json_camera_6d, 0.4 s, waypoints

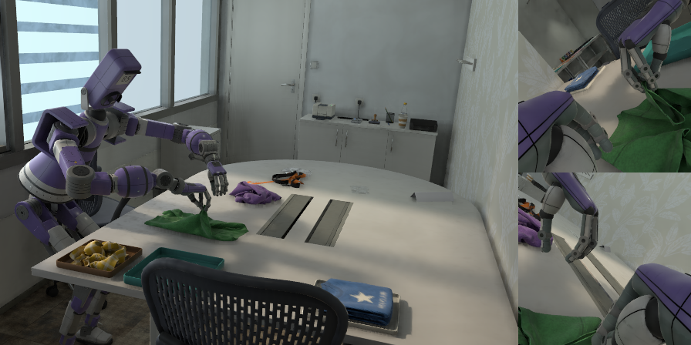R -225 137 2067, 30 85 44, 82 -46 34, 0, tips 9 45 124, 18 42 123, 4 57 128, -13 48 122. L -181 85 2210, 6 100 3, -44 0 90, 30, tips 15 -24 124, 21 -69 125, 4 -69 125, -12 -70 122. Base. Camera 782, 6 -96 -26
{"right": {"position": [-0.225, 0.137, 2.067], "rotation": [-0.494, -0.254, 0.832, 0.817, -0.462, 0.344], "gripper": 0.000, "thumb": [0.009, 0.045, 0.124], "index": [0.018, 0.042, 0.123], "middle": [0.004, 0.057, 0.128], "ring": [-0.013, 0.048, 0.122]}, "left": {"position": [-0.181, 0.085, 2.210], "rotation": [-0.895, 0.066, -0.441, -0.442, 0.004, 0.897], "gripper": 0.030, "thumb": [0.015, -0.024, 0.124], "index": [0.021, -0.069, 0.125], "middle": [0.004, -0.069, 0.125], "ring": [-0.012, -0.070, 0.122]}, "base": [0.000, 0.000, 0.000]}

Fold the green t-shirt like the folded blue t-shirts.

{"right": {"position": [-0.221, 0.140, 2.094], "rotation": [-0.466, -0.257, 0.847, 0.832, -0.454, 0.320], "gripper": 0.001, "thumb": [0.018, 0.068, 0.114], "index": [0.020, 0.035, 0.119], "middle": [0.005, 0.044, 0.123], "ring": [-0.013, 0.047, 0.122]}, "left": {"position": [-0.158, 0.082, 2.225], "rotation": [-0.913, 0.058, -0.404, -0.406, -0.031, 0.913], "gripper": 0.030, "thumb": [0.015, -0.024, 0.125], "index": [0.021, -0.070, 0.125], "middle": [0.004, -0.070, 0.125], "ring": [-0.012, -0.070, 0.122]}, "base": [0.000, 0.000, 0.000]}
